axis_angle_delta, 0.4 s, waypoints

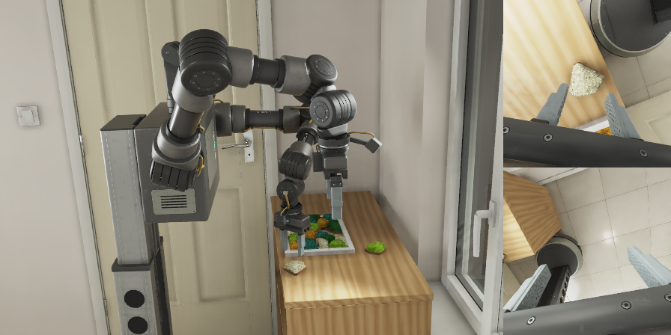R 449 -446 433, 0 0 -100, 0 -100 0, 110. L 362 76 77, 0 0 -100, -80 60 0, 53. Base. Camera 343 -1633 895, -6 95 -30, 100 4 -5

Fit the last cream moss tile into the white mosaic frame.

right position: 0.0 -0.1 0.0
left position: 0.0 0.0 -0.8; rotation: 0.76 -0.11 0.64 0.2; gripper: 6.4
base: 0.0 0.0 0.0
